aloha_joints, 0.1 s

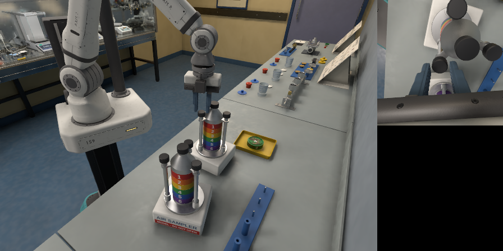R joints -46 16 117 0 47 -89, 366 317 252, 0 0 -100, 71 71 0, 30. Torso joints 556. Base. Camera 895 -47 613, -72 42 -56, 51 86 0
[-0.802, 0.275, 2.050, 0.002, 0.820, -1.554, 0.27, 0.556, 0.000, 0.000, 0.000]

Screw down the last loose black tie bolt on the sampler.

[-0.802, 0.277, 2.053, 0.002, 0.811, -2.122, 0.27, 0.556, 0.000, 0.000, 0.000]
